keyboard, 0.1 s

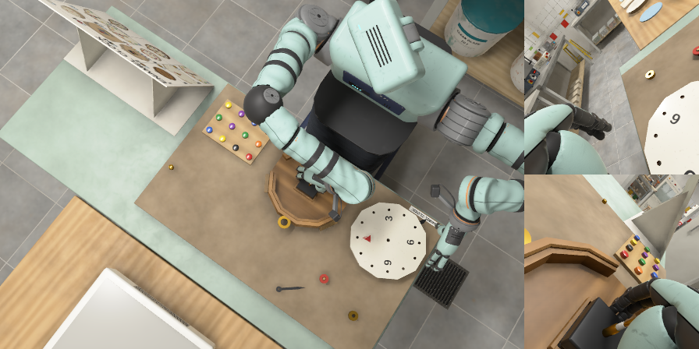R 149 1248 287, 1 100 0, -81 0 58, 50, tips 13 9 105, 17 71 105, 3 72 105. L 433 1143 111, 0 100 0, 27 0 96, 81, tips 13 10 103, 18 -89 104, 3 -90 105. Base. Camera 1289, 1 97 24, 100 -1 0

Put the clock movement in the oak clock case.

R> f1 w1 x14
